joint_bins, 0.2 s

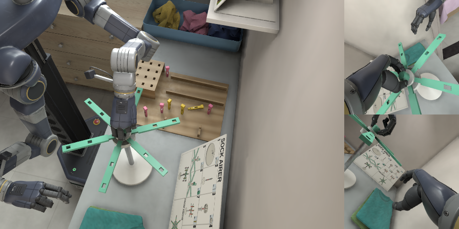R joints 105 19 -10 109 85 -108 -64, 255 -476 1049, 59 -2 -81, 79 21 57, 70, tips 15 4 125, 24 89 126, 6 89 125, -10 40 66, -21 39 60. L joints -20 75 -47 76 60 -88 0, 387 -226 1128, 0 0 -100, -18 98 0, 23, tips 15 -27 124, 24 -65 125, 6 -64 125, -10 -43 56, -22 -42 51. Torso joints 625. Base. Camera 623 -575 1893, -10 50 -86, 97 25 3

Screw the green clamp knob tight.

128 128 128 128 128 128 128 188 128 128 128 128 128 128 128 128 128 128 128 128 128 128 128 128 128 130 125 134 128 117 21 128 129 129 128 128 128 128 128 128 128 128 128 128 128 128 128 128 128 128
